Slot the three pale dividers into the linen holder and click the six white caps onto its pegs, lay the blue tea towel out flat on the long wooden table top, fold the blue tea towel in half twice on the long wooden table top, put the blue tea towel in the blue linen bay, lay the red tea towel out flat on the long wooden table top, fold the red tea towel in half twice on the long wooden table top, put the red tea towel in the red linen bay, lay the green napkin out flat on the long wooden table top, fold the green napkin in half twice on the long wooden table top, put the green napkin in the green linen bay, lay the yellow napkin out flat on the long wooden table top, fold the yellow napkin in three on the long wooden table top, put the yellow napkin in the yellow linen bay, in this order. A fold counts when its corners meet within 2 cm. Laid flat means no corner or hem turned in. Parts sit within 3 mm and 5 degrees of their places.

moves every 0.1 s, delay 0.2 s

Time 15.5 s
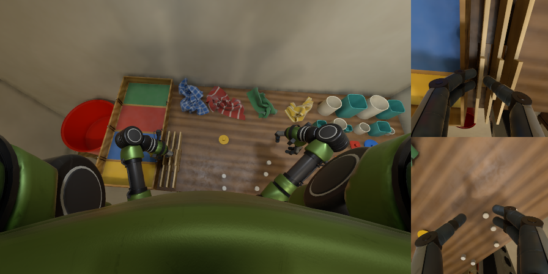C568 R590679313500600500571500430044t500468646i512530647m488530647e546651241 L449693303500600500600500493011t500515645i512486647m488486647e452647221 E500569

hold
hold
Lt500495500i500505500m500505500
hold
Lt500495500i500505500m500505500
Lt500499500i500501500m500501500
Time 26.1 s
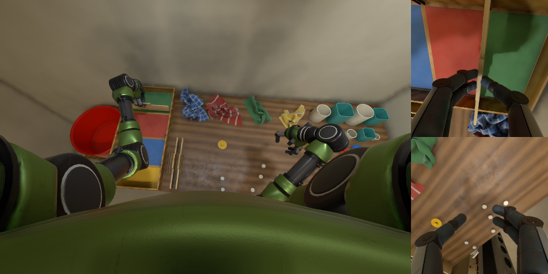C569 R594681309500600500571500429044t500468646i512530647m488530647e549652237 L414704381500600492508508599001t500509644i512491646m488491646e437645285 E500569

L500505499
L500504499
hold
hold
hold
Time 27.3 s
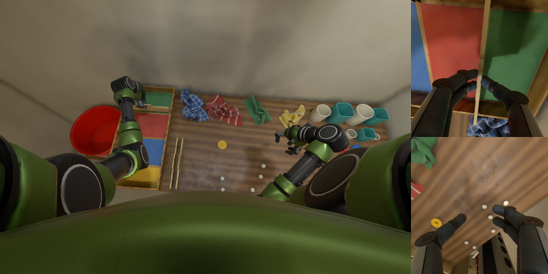C569 R594681309500600500571500429044t500468646i512530647m488530647e549652237 L414708381500600492508508599001t500509644i512491646m488491646e437644285 E500569

L501509498
L501509498
L500510499
L500509499
L500509499
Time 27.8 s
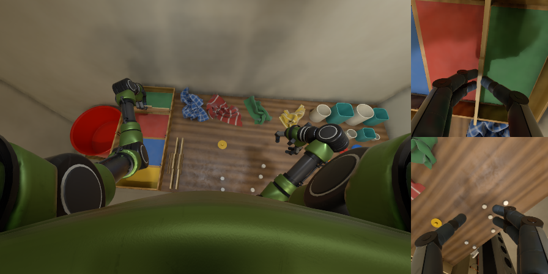C569 R594681309500600500571500429044t500468646i512530647m488530647e549652237 L414711381500600492508507599001t500509644i512491646m488491646e437644285 E500569

L500509498
L500509498
L500508498
L500507499
L500505499
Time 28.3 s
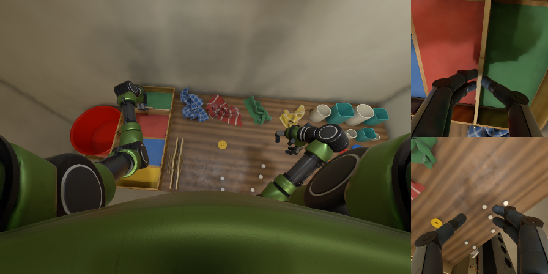C569 R594681309500600500571500429044t500468646i512530647m488530647e549652237 L414715381500600493508507599001t500509644i512491646m488491646e437644285 E500569

hold
L500505498
hold
hold
hold
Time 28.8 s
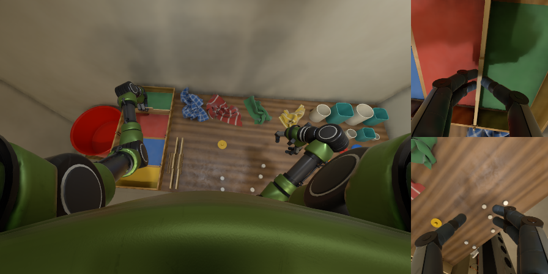C568 R592677314500600500572500430044t500468646i512530647m488530647e549648242 L411712384500600493506507600001t500509644i512491646m488491646e435640289 E500569

L500504497
L500502497
L500501497
L501499497
L501497498
hold
L500497499
hold
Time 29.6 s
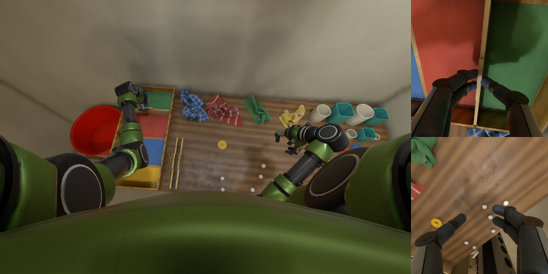C569 R594681309500600500571500429044t500468646i512530647m488530647e549652237 L414716381500600493508507599001t500510644i512491646m488491646e437644286 E500569

hold
hold
hold
L500498499
L500497499
hold
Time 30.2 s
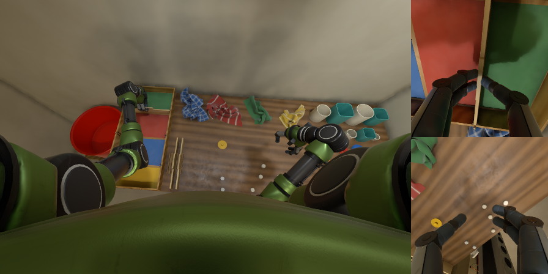C569 R594681309500600500571500429044t500468646i512530647m488530647e549652237 L414715381500600493508507599001t500510644i512491646m488491646e437644286 E500569

L500497499
L500497499
hold
hold
hold
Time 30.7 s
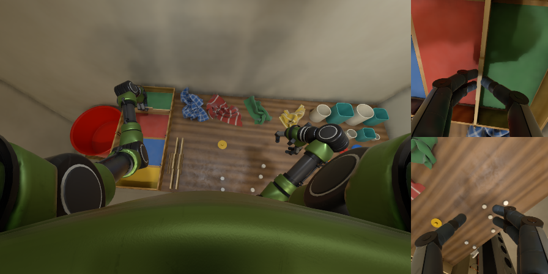C569 R594681309500600500571500429044t500468646i512530647m488530647e549652237 L414715381500600493508507599001t500510644i512491646m488491646e437644286 E500569

hold
L501500499
L500502499
L500503499
L500504499
L500505499
L501506499
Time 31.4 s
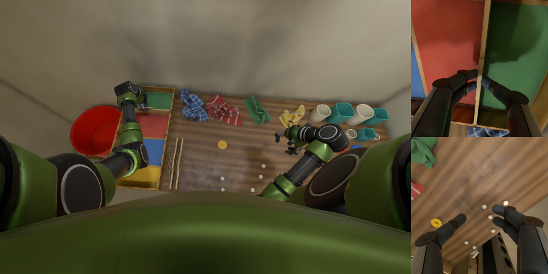C569 R594681309500600500571500429044t500468646i512530647m488530647e549652237 L414715381500600492508507599001t500510644i512491646m488491646e437644286 E500569

L501507499
L501509498
L500510498
hold
L500511497t500481490i500520489m500520489
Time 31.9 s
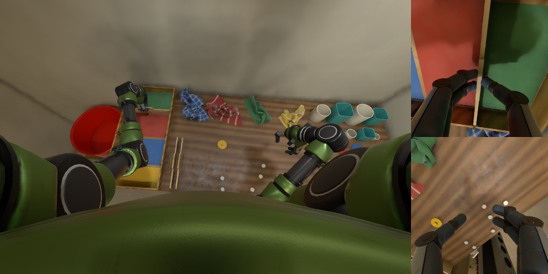C568 R593677314500600500572500430044t500468646i512530647m488530647e549648242 L411712384500600493506507600001t500509644i512491646m488491646e435640290 E500569

Lt500478487i500518491m500518491
hold
hold
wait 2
L501508497
L501506497
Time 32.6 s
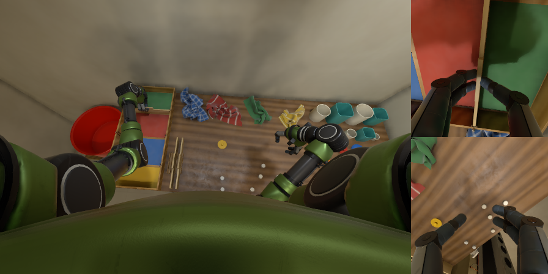C568 R592677314500600500572500430044t500468646i512530647m488530647e549648243 L411713385500600493506507600001t500508643i512490646m488490646e435640290 E500569

L501504497
L501501497
L501498497
L501495497
L500494497
L500493498
hold
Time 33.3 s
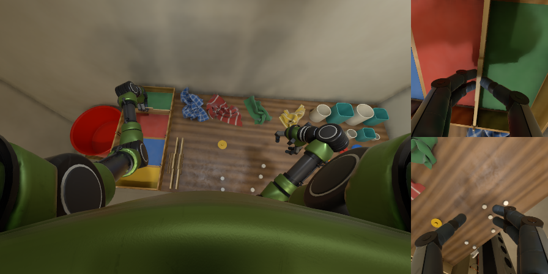C569 R594681309500600500571500429044t500468646i512530647m488530647e549652238 L414716381500600492508508599001t500508643i512490646m488490646e437644286 E500569

hold
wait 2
L500497499
L500496499
L500495499
hold
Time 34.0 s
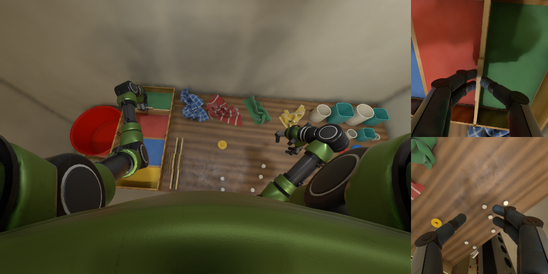C569 R590680310500600500571500429044t500468646i512530647m488530647e546652238 L410715381500600492507508599001t500508643i512490646m488490646e433644286 E500569

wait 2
L500499499
L500500499
L500503498
L500506498
L500507498
